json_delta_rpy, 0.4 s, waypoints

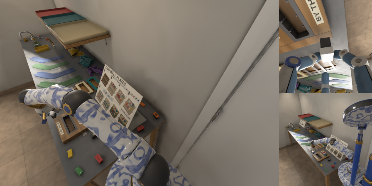R 730 235 101, 41 -7 -91, 70 67 27, 39, tips 0 -16 147, 20 12 148, -37 21 147. Base. Head -39 45. Camera 4 100 744, 55 -44 -70, -63 -78 0

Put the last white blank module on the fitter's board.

{"arm": {"position": {"x": -45.3, "y": -16.2, "z": 7.1}, "rotation": {"roll": -1.7, "pitch": 2.2, "yaw": -24.4}, "grip": 0.17, "thumb": {"thumb_x": 0.0, "thumb_y": 4.0, "thumb_z": -1.6}, "index": {"index_x": -5.2, "index_y": -6.5, "index_z": -2.5}, "middle": {"middle_x": -0.4, "middle_y": 0.1, "middle_z": -0.1}}, "base": {"forward": 0.0, "left": 0.1, "turn_left": 0.0}}
